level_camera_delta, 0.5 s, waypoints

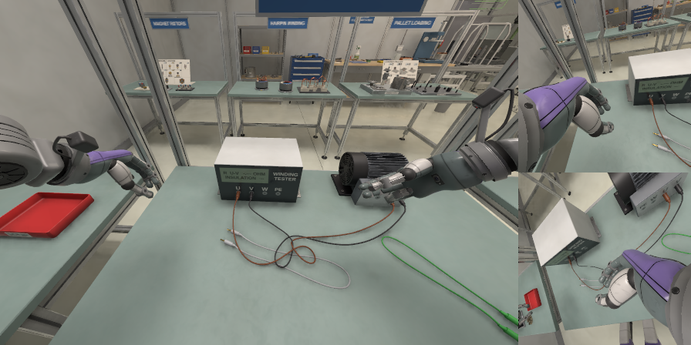R 223 239 247, -94 32 -13, 20 80 56, 23, tips 15 28 125, 24 66 125, 6 65 125, -10 40 66. L -257 280 293, 36 93 11, 29 0 -96, 23, tips 15 -27 124, 24 -65 125, 6 -66 125, -10 -40 66. Base. Camera 521, 0 63 78, 100 0 0

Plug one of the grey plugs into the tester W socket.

R349606522489473466499t500500500i500500500m500500500r500500499 L500501500500500500501t500500500m500499501r500500500 B500500500
